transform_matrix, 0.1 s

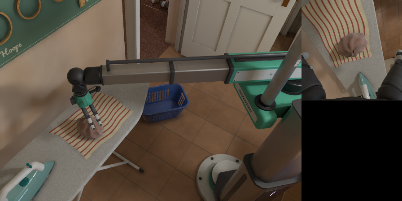R 140 948 1055, 0 0 -100, -91 -41 0, 126, tips 18 -101 128, 18 103 128, -18 103 128, -18 -103 128. Camera -599 818 2054, 60 -15 -79, -20 -98 3
matrix: 0.414 -0.910 0.000 0.140 -0.910 -0.414 0.004 0.948 -0.004 -0.001 -1.000 1.055; gripper: 0.126; thumb: 0.018 -0.101 0.128; index: 0.018 0.103 0.128; middle: -0.018 0.103 0.128; ring: -0.018 -0.103 0.128

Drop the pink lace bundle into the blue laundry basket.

matrix: 0.414 -0.910 0.000 0.140 -0.910 -0.414 0.004 0.948 -0.004 -0.001 -1.000 1.036; thumb: 0.018 -0.101 0.127; index: 0.018 0.102 0.128; middle: -0.018 0.102 0.128; ring: -0.018 -0.102 0.128
